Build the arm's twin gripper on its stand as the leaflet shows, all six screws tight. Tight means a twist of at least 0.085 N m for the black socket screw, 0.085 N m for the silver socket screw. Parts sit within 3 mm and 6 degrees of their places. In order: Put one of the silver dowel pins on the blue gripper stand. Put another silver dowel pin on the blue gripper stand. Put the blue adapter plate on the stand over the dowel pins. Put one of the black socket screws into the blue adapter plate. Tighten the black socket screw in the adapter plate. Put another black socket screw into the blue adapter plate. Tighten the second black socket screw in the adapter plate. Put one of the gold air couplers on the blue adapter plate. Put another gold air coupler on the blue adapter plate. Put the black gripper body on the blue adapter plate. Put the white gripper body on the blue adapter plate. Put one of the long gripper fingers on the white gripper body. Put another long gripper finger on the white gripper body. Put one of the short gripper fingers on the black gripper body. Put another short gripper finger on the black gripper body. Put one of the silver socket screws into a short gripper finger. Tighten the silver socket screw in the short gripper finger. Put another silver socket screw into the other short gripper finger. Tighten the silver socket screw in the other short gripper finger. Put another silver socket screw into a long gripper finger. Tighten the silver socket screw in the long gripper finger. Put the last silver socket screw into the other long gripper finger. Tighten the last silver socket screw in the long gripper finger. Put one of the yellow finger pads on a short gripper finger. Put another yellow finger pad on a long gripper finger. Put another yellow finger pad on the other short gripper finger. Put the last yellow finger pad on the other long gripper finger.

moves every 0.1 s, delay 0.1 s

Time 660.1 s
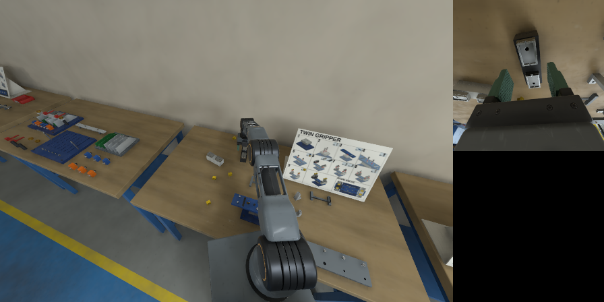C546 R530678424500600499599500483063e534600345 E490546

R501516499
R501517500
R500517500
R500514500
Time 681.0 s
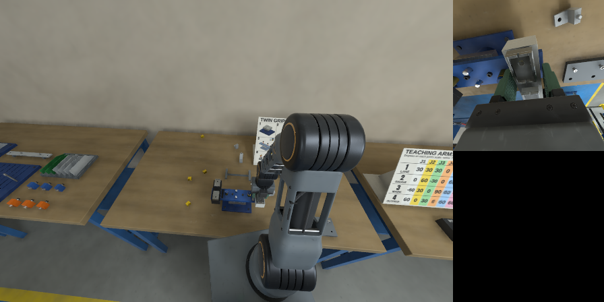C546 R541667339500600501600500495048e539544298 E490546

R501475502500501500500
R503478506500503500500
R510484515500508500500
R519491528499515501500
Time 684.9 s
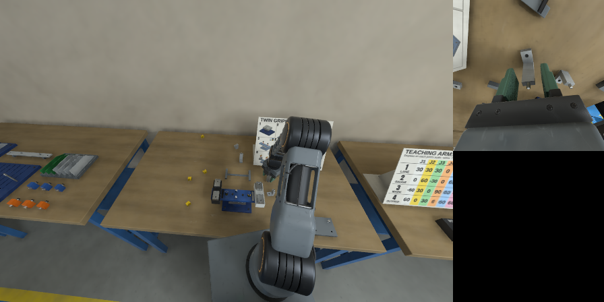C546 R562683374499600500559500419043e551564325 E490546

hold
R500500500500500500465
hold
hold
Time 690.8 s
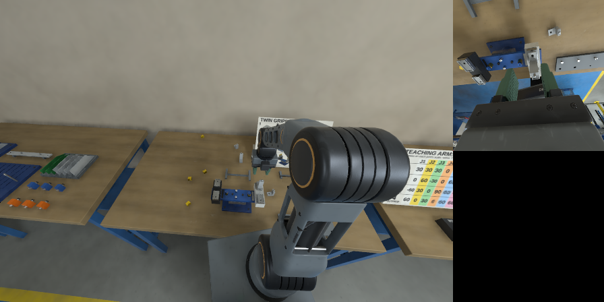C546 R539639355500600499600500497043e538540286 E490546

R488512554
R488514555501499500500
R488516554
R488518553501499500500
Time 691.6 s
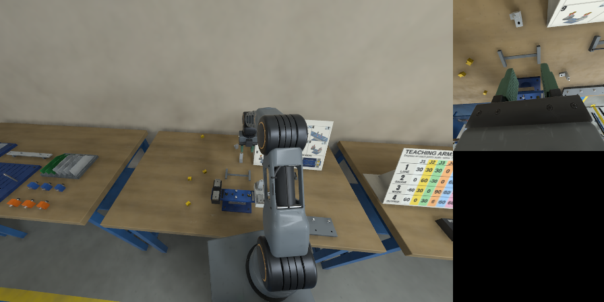C546 R529652399500600499600500500043e534563324 E490546

R490531547
R491533538501499501500
R494531524
R498522512
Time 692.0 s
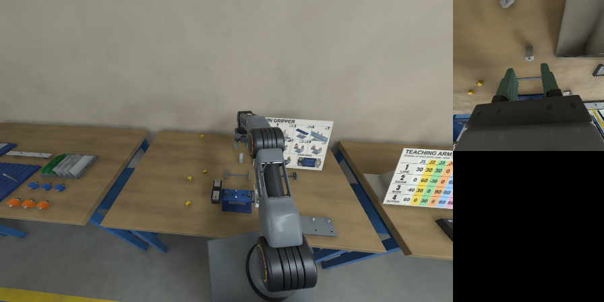C546 R525664418500600499600500501043e532584339 E490546

R500510505
hold
R500500500
hold
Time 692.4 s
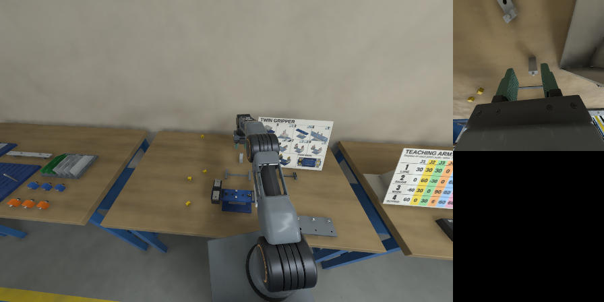C546 R524670421499600500600501501043e531591342 E490546

R501503495500501500500
R503508487500503500500
R504512484500503500500
R503514488500502500500
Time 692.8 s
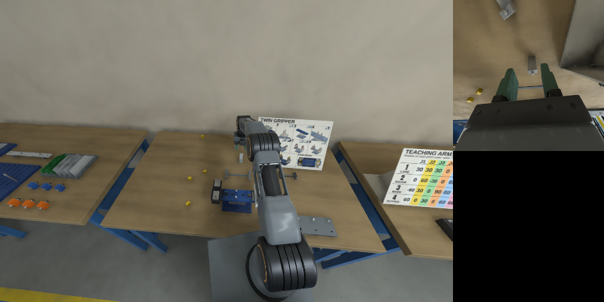C546 R524671419499600500600501499043e531588341 E490546

R502515493
R501517497500501500500
R500517499
R500517500
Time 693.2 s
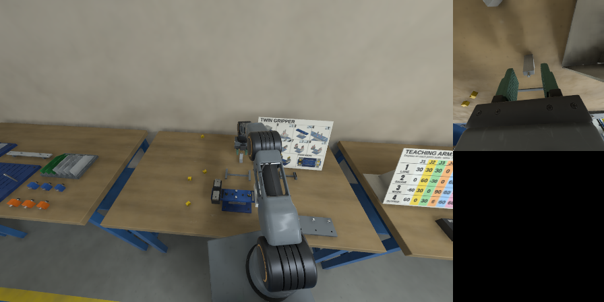C546 R525677415499600500600501497043e532588341 E490546

R500513500
hold
R500501500
hold
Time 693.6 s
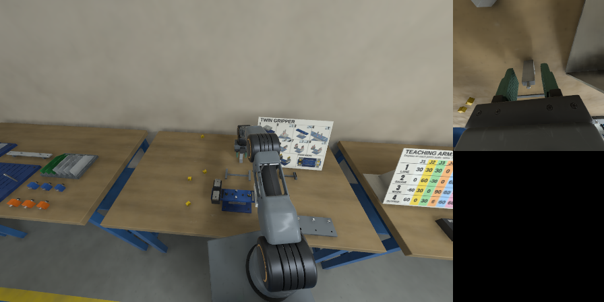C546 R525683415499600500600501497043e532591342 E490546

hold
R500500500500500500460
R500500500500500500460
R500500500500500500460
R500500500500500500460
hold
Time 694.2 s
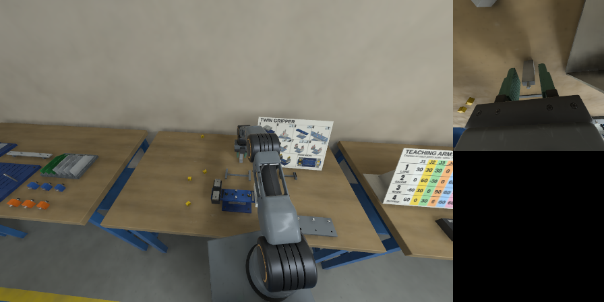C546 R525683415499600500600501497031e532591342 E490546

hold
hold
hold
R500494498
R500482495500500499500
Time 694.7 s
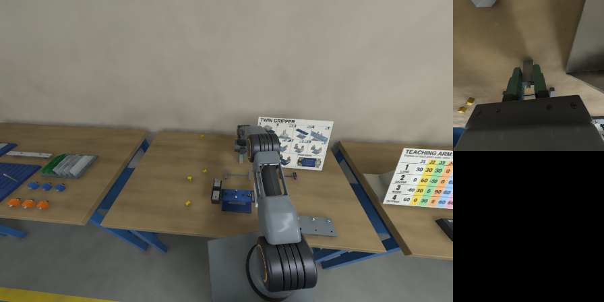C546 R525683415499600500600501497019e532591342 E490546

R500471485501499499500
R499466472501498499500
R499466461501497498500
R499469457501497498500
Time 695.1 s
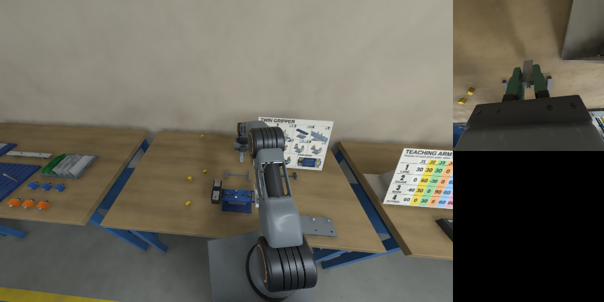C546 R525673409500600501600500498019e532578336 E490546

R499471455502497498500
R499472453502497497500
R499474453501497497500
R499475452501497497500
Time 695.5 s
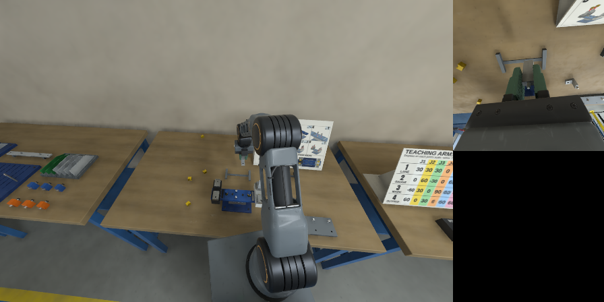C546 R525660391504600505600496503019e531559321 E490546

R500476452502496497500
R499477452502496497500
R499477451501497497500
R499478451501497497500
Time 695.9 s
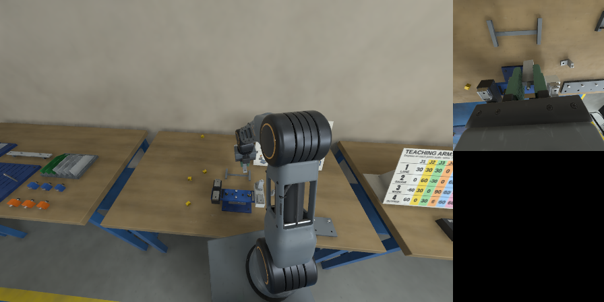C546 R525650371508599509599492508019e532546302 E490546

R499478452501497497500
R499478451501497498500
R499481456501498498500
R499486465
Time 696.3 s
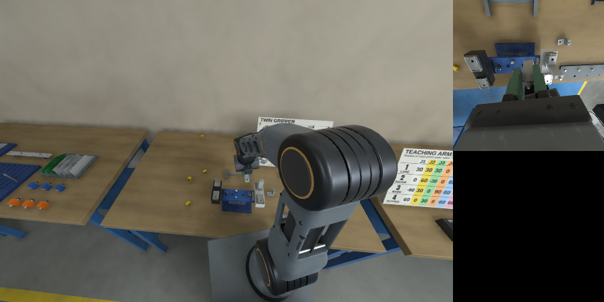C546 R524641350511599511599488512019e535539279 E490546

R499491478
R500496491
hold
hold
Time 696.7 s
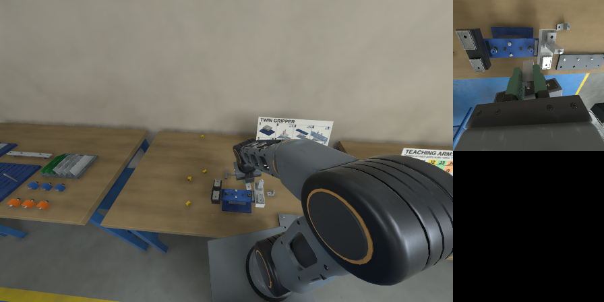C546 R524636340512599512598487513019e538538267 E490546

hold
B498500495
B494500481
B489500462
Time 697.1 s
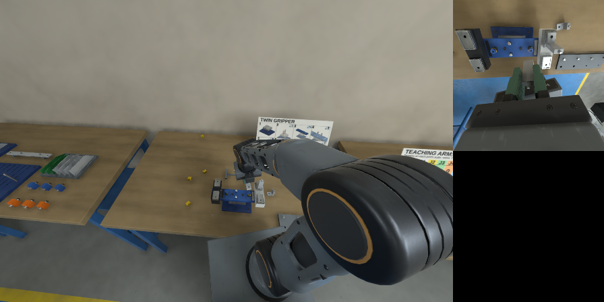C546 R524636340512599512598487513019e538538267 E490546

R501499499 B485501448
B485501446
B488501457
B493500477
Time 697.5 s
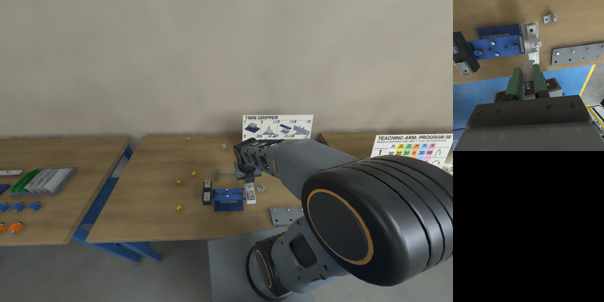C546 R524636340512599512598487513019e538538267 E490546

hold
R499500500
hold
hold
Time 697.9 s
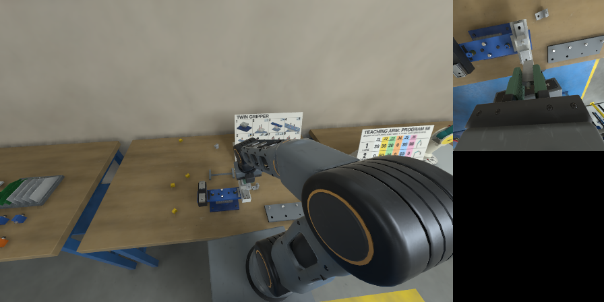C546 R524636340512599512598487513019e538538267 E490546

hold
hold
R500512500
R500524499500501500500
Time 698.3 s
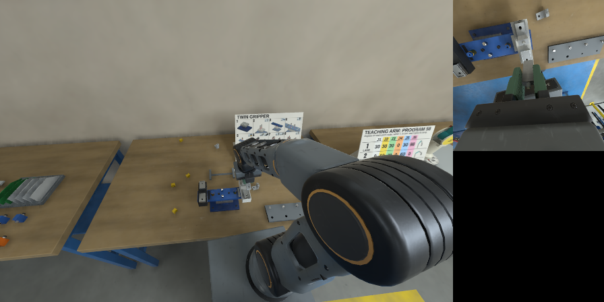C546 R524636340512599512598487513019e538538267 E490546

R499528499
R499523500
R500513500
R500505500
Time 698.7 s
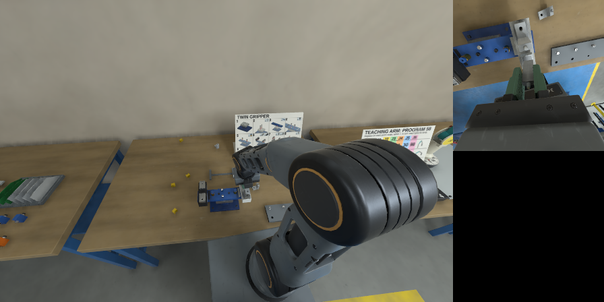C546 R524646339512599512598486512019e536539275 E490546

hold
hold
R500502500500499500500
R500505499
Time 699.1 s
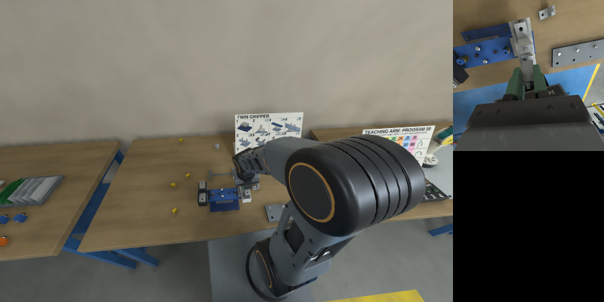C546 R524648339512599512598487512019e535539276 E490546

R500506499501499500500
R500505500
R500504500
hold
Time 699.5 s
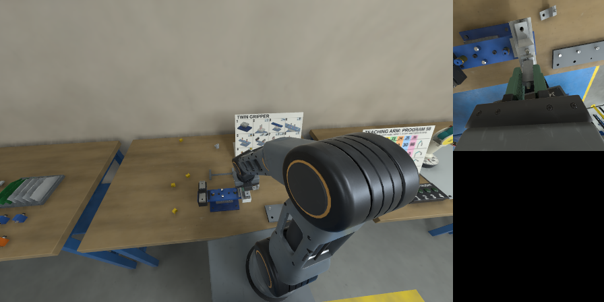C546 R524650339512598513598486513019e535539277 E490546

R499501498
R498500497499500500500
R499501499496500503500
R502503501493500507500
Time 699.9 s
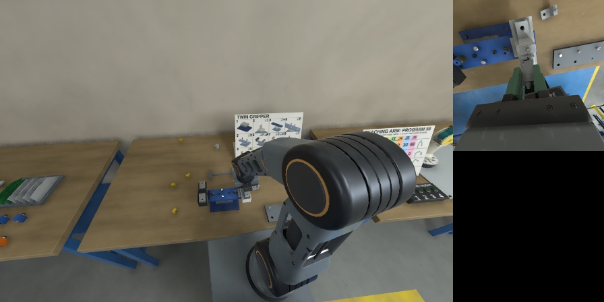C546 R523650339512598513598486513019e535539277 E490546

R503504502491500509500
R502505502492500508500
R502504502495500505500
hold
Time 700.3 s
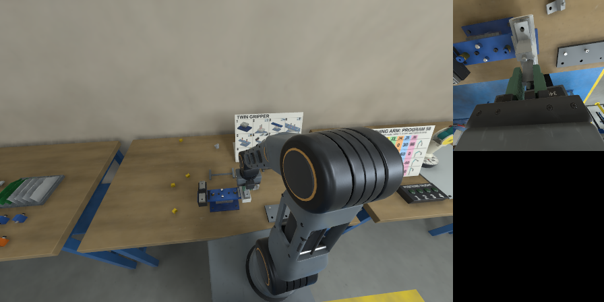C546 R524652340502600502599498514019e535540282 E490546

hold
R500502500500500500500
hold
hold
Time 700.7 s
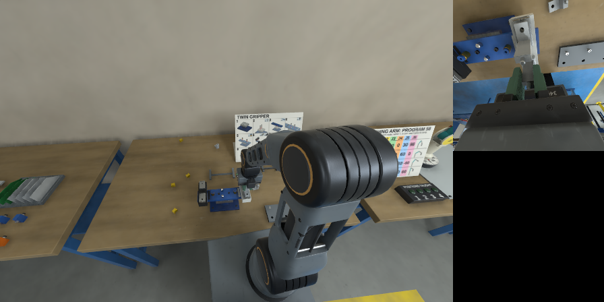C546 R524652340500600500599500514019e535540283 E490546

R500502500500500500524
hold
hold
hold
hold
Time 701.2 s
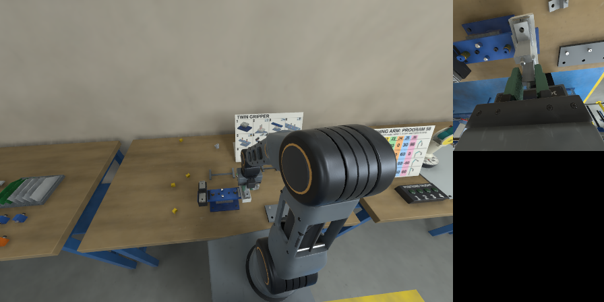C546 R524652340500600500599500514028e535540283 E490546

hold
hold
hold
R500494500
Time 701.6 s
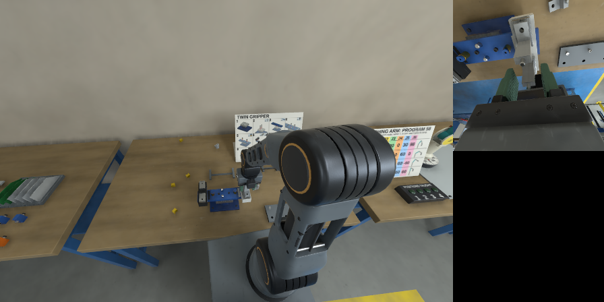C546 R524652340500600500599500514043e535540283 E490546

R500483500
R501473500500499500500
R501469501500497500500
R504464504500492500500
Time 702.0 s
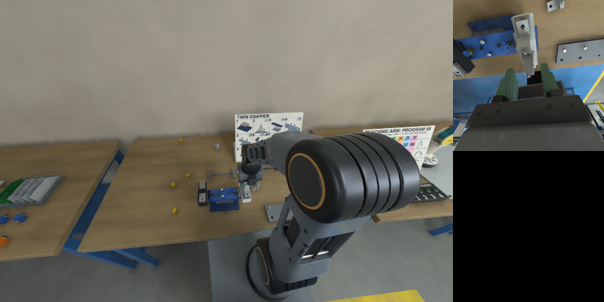C546 R525644340500600500599500515043e536539278 E490546

R507457508500485500500
R512451513500478500500
R515451518500473500500
R517461522499473499500
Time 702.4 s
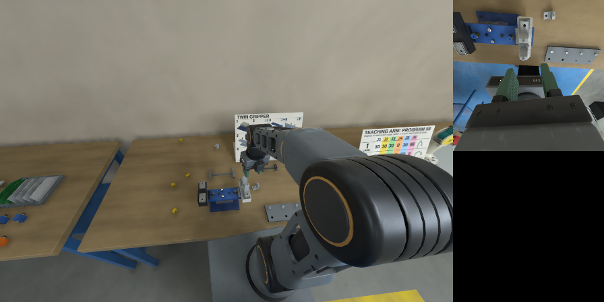C546 R528626344499600501592500538043e537538269 E490546

R517475523499476499500
R516495523500477499500
R514516522500475500500
R511535519500471500500
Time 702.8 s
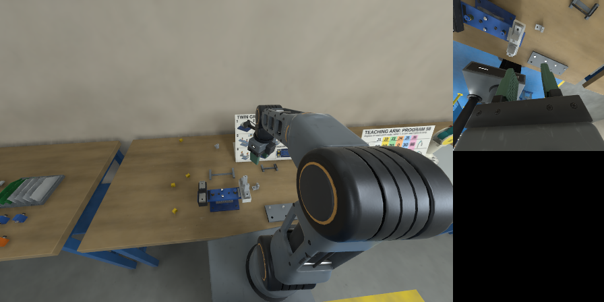C546 R535618354500600500573500569043e537538273 E490546

R508546515500467500500
R506552510500465499500
R504555507500464499500
R503555505501466500500
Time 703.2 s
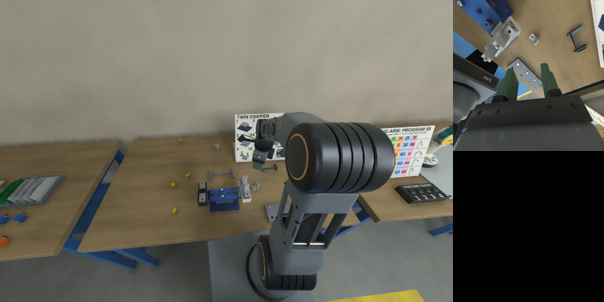C546 R538637359500600499533501594043e538541287 E490546

R502557503501467500500
R501556502500470500500
R500554502500474500500
R500549501501480500500
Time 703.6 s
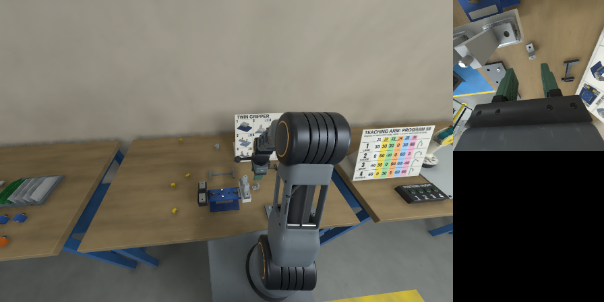C546 R539661361500600499487502599043e538546303 E490546

R500539500501487500500
R500525499500493500500
R500512500500497500500
hold
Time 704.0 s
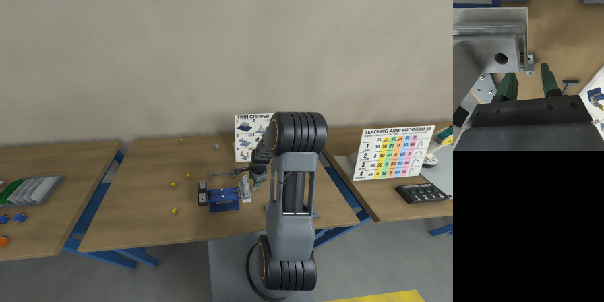C546 R539675361500600499470501595043e538554314 E490546

hold
hold
R509504502
R517509504
R517513505
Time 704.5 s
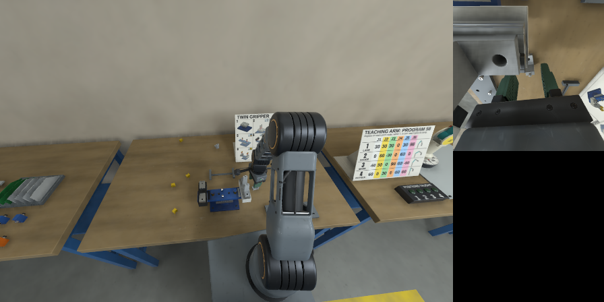C546 R540676361500600499470501595043e539554316 E490546

R510514503
R504515501
R502517500
R501517500
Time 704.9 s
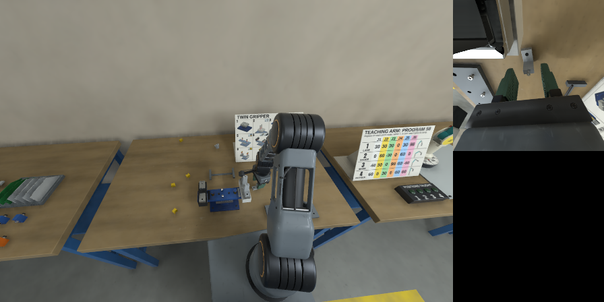C546 R545682362500600499470501595043e542558320 E490546

R500516501
R499509500
R500503500
hold
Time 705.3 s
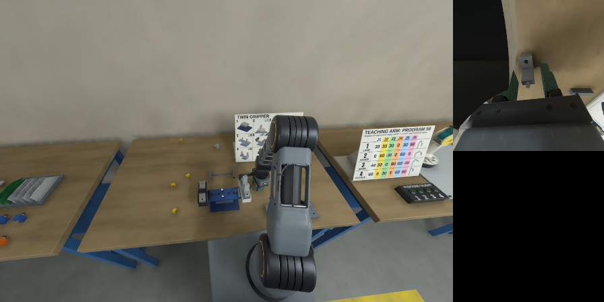C546 R545688362500600499470501595043e542562324 E490546

R500500500
R500500500500500500460
R500500500500500500460
R500500500500500500460
R500500500500500500460
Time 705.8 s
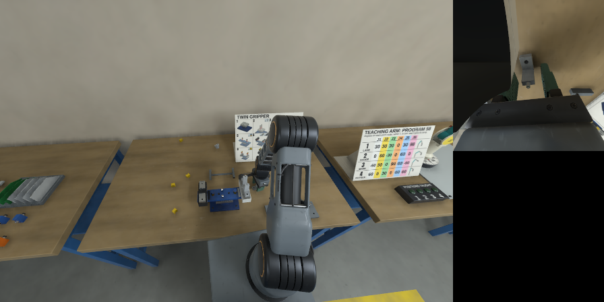C546 R545688362500600499470501595040e542562324 E490546

hold
hold
R500497500
R499484500500498500500
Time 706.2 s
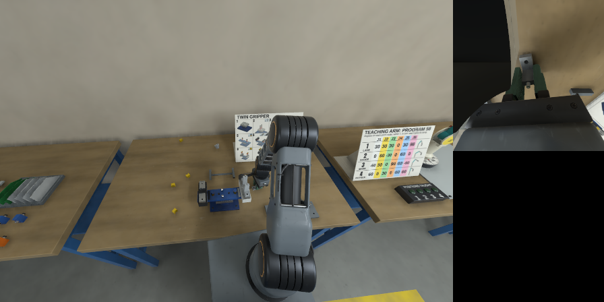C546 R545688362500600499470501595019e542562324 E490546

R498469500501495500500
R495456501501491499500
R492449502501487498500
R485447503501484498500
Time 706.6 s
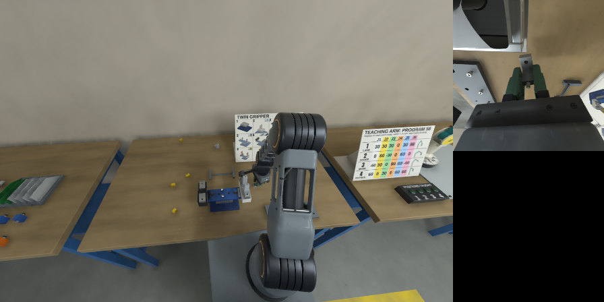C546 R544677363501600500464500593019e541555317 E490546

R479450502501482498500
R472453503500480498500
R467456503500478498500
R460462501501477498500
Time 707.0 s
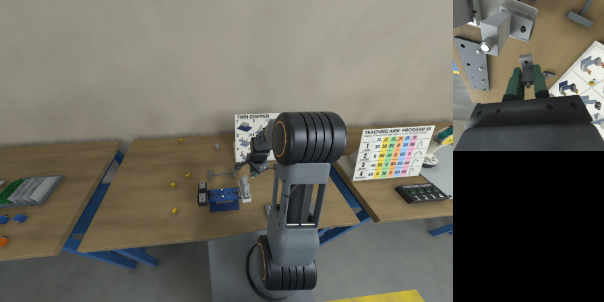C546 R536655364504600502441500581019e536546302 E490546

R455467499501477497500
R451475495501477497500
R449482491500476497500
R448488486500476497500
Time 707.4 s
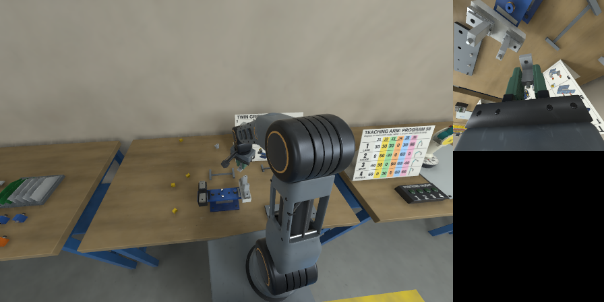C546 R518641363507600505418503557019e531543293 E490546

R449494481500477497500
R450501476500478496500
R452506471500479496500
R456511468499480497500
